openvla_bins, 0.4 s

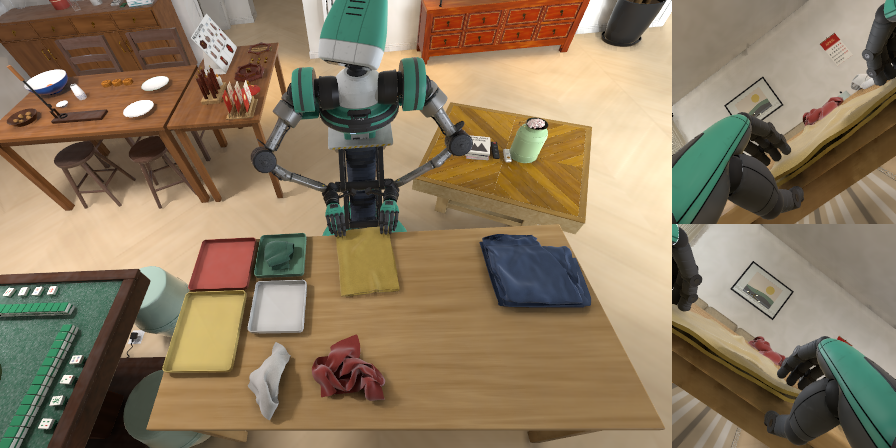R 26 38 1368, 18 98 0, 3 -1 -100, 40, tips 15 19 124, 21 75 125, 4 74 126, -13 75 122, -28 77 109. L 199 28 1357, -8 100 2, 19 0 98, 40, tips 15 -20 125, 21 -75 126, 4 -74 125, -13 -75 122, -28 -77 109. Base. Camera 1108, -9 -61 -79

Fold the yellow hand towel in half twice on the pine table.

128 128 122 128 128 128 108 128 128 128 128 128 128 128 128 128 128 128 128 128 128 128 127 129 121 128 128 128 107 128 128 128 128 128 128 128 128 128 128 128 128 128 128 128 128 128 128
